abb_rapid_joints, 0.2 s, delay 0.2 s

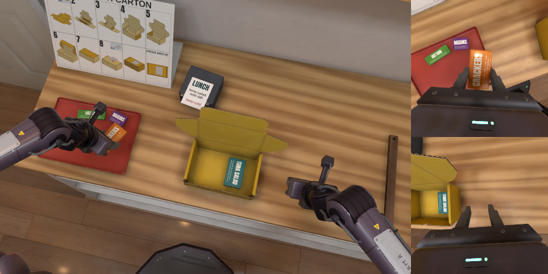R joints 75 75 -88 120 -58 -19 -53, 468 -264 1020, 38 14 -92, 5 -99 -13, 40. L joints 98 72 -117 110 -53 -8 -81, 481 308 997, 28 -13 -95, -44 -90 -1, 48. Torso joints 855. Base. Camera 217 -52 2023, 31 7 -95, 22 -98 0
T_ROB_R: MoveAbsJ [74.6,75.0,-88.2,120.0,-57.7,-18.6,-53.3], vmax, fine, tool0;
T_ROB_R: g_MoveTo 40.0;
T_ROB_L: MoveAbsJ [98.4,71.7,-117.4,110.1,-53.1,-7.5,-81.1], vmax, fine, tool0;
T_ROB_L: g_MoveTo 48.4;
Set_torso [854.9];
Set_base [0.0,0.0,0.0];

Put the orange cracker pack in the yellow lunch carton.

T_ROB_R: MoveAbsJ [74.6,75.0,-88.2,120.0,-57.6,-18.6,-53.4], vmax, fine, tool0;
T_ROB_L: MoveAbsJ [95.3,54.9,-114.0,116.0,-57.8,-18.6,-46.9], vmax, fine, tool0;
T_ROB_L: g_MoveTo 43.3;
Set_base [0.0,-0.1,0.0];
